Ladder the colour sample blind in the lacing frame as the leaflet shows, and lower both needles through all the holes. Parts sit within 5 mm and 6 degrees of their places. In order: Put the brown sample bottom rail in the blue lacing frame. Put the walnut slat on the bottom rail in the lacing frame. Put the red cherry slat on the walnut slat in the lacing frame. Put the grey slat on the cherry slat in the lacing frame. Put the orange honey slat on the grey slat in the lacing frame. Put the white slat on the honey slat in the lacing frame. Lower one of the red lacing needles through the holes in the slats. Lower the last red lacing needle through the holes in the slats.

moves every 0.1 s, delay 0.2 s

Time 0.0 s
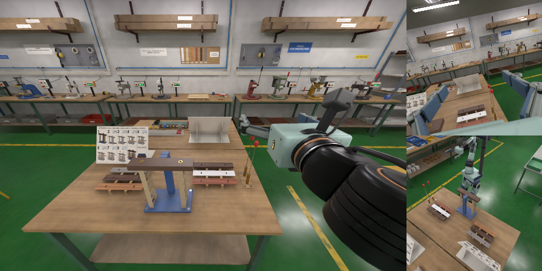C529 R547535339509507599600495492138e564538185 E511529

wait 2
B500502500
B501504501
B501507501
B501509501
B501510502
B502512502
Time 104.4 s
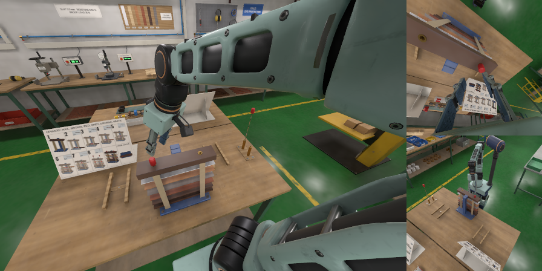C539 R463579338463591520454500411049e543506255 E480539

R542501535500514500500
R543501535500514499500
R542501535500514499500
R542502535501514500500
R542501536501514500500
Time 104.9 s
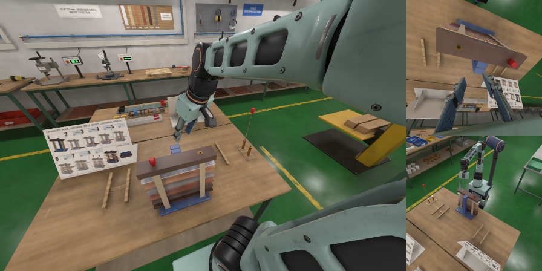C539 R485580355468591527434500425049e540505256 E480539

R542501535501514499500
R542501535501515499500
R542501536500515499500
R543501536500514499500
R542502536501514500500
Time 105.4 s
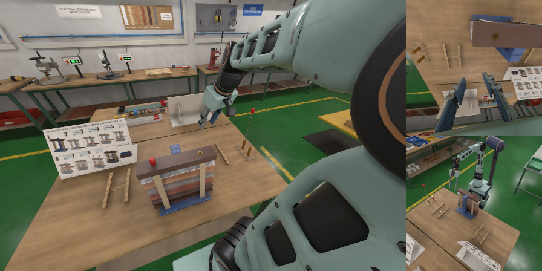C539 R508580375477591535416500445049e533504263 E480539

R542501535501514500500
R542501535501514499500
R543502536501515499500
R543502535501515500500e482510542
R542501534501514500500
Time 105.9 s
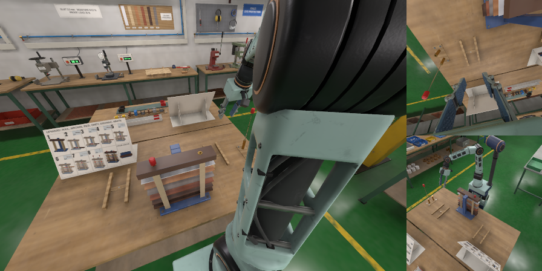C539 R532581394487591540405500469049e522504282 E480539

R541501535501514499500
R542501535501514499500
R543501535501514500500
R541502534501513500500
R536502530501512499500
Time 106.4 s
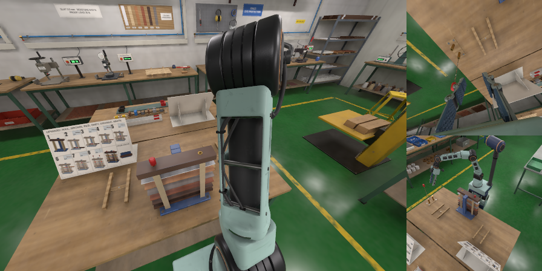C539 R556581413498591542400500496049e516512307 E480539

R529501525501510499500
R520500517501507500500
R512500509501504500500
R505500504
hold
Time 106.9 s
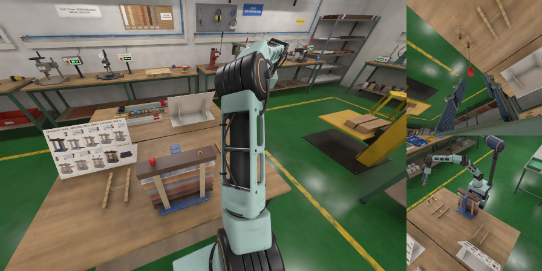C539 R574582428507591541401500516049e522524325 E480539

hold
hold
R501504500
R501510499
R502517499
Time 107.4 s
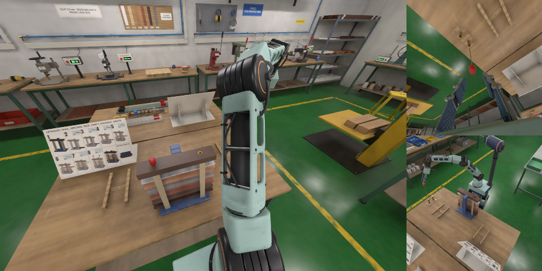C539 R575582429507591542402500518049e523525326 E480539

R502520501e495504504
R502520503e496506506
R501518506
R501513505
R501510504
